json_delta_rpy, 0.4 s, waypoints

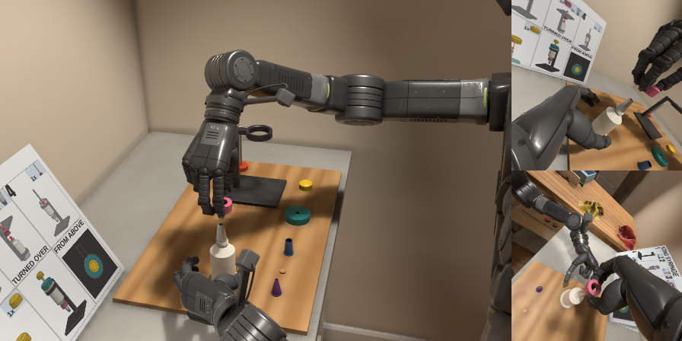R 518 131 198, 0 1 -100, -8 100 1, 26, tips 15 26 124, 24 67 126, 6 65 125, -10 42 56, -22 42 51. L 510 171 86, 19 -92 -34, -98 -20 0, 70, tips 15 -4 125, 24 -89 126, 6 -89 126, -10 -41 66, -22 -39 60. Base. Camera 154 815 700, 35 -80 -49, -92 -40 -1

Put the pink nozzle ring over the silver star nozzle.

{"right": {"position": {"x": 0.1, "y": 0.1, "z": -3.0}, "grip": 0.11, "thumb": {"thumb_x": 0.7, "thumb_y": 11.5, "thumb_z": -2.1}, "index": {"index_x": -1.1, "index_y": -7.0, "index_z": -1.8}, "middle": {"middle_x": -0.1, "middle_y": -4.1, "middle_z": -1.2}, "ring": {"ring_x": -0.5, "ring_y": -0.5, "ring_z": 0.5}, "little": {"little_x": 0.7, "little_y": -0.9, "little_z": 0.6}}, "left": {"position": {"x": 0.9, "y": -4.3, "z": -1.1}, "grip": 0.65, "thumb": {"thumb_x": 0.0, "thumb_y": -4.0, "thumb_z": 0.0}, "index": {"index_x": 0.0, "index_y": 3.0, "index_z": 0.0}, "middle": {"middle_x": 0.0, "middle_y": 5.0, "middle_z": 0.0}, "ring": {"ring_x": -0.1, "ring_y": -0.1, "ring_z": -0.6}, "little": {"little_x": 0.2, "little_y": 0.0, "little_z": 0.1}}, "base": {"forward": -0.1, "left": -0.2, "turn_left": 0.0}}
